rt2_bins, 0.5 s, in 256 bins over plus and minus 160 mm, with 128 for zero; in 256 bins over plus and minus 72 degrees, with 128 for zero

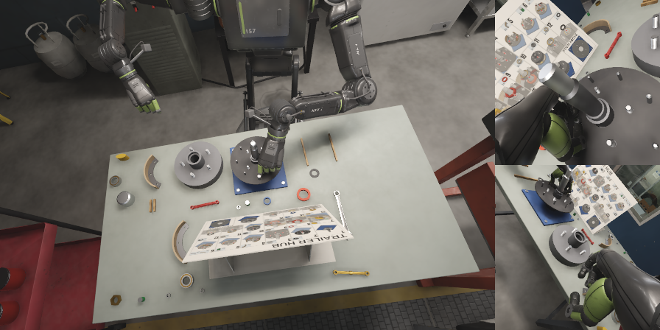R 321 -403 1014, 1 -1 -100, 77 64 0, 15, tips 17 26 106, 17 68 108, 6 44 74, -10 40 66, -21 39 60. L 500 20 922, 0 -3 -100, -96 28 0, 6, tips 16 -32 106, 20 -62 106, 6 -44 69, -10 -40 61, -21 -41 55. Base. Camera 857 77 1761, -39 -14 -91, -9 99 -11

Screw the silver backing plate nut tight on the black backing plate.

0 128 128 128 128 128 128 217 128 128 128 128 128 128 128 128 128 128 128 128 128 128 128 128 128 128 128 128 100 255 131 112 120 129 142 121 128 128 129 128 128 128 128 129 128 128 128 128
